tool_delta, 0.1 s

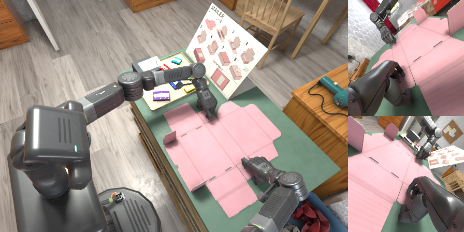R 312 877 292, -5 99 10, -47 -11 87, 22, tips 17 20 107, 17 71 108, 6 43 74, -9 40 66, -21 39 60. L 149 877 586, 6 99 -9, -49 11 87, 22, tips 17 -20 107, 17 -71 107, 6 -44 74, -10 -40 66, -21 -39 60. Base. Camera 876, 0 84 55, 100 0 0

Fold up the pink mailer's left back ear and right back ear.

R501507501499501499498t500503500i500500500m500500499r500500500l500500500 L501494501501500501498t499497499i500500500m500500500r500499500l501500500 B500500500
